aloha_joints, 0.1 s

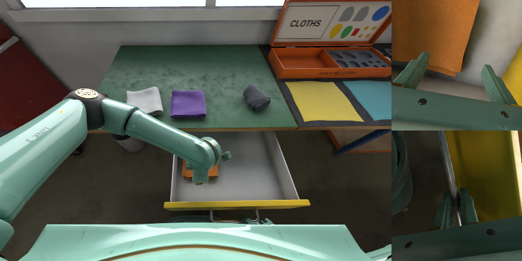R joints 26 61 -115 136 -31 -76 44, 171 -164 704, 56 38 -73, 79 2 62, 12. L joints 83 6 -112 109 89 -96 50, 336 -8 736, 11 6 -99, -99 0 -11, 81. Torso joints 259. Base. Head 0 57. Camera 169 0 1279, 54 0 -84, 0 -100 0
[1.454, 0.105, -1.952, 1.909, 1.551, -1.673, 0.876, 0.74, 0.453, 1.067, -2.007, 2.365, -0.544, -1.330, 0.761, 0.11, 0.259, 0.000, 0.000, 0.000, 0.001, 0.999]

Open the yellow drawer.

[1.454, 0.105, -1.952, 1.908, 1.551, -1.673, 0.876, 0.74, 0.453, 1.063, -2.005, 2.364, -0.540, -1.333, 0.759, 0.24, 0.259, 0.000, 0.000, 0.000, 0.004, 0.997]
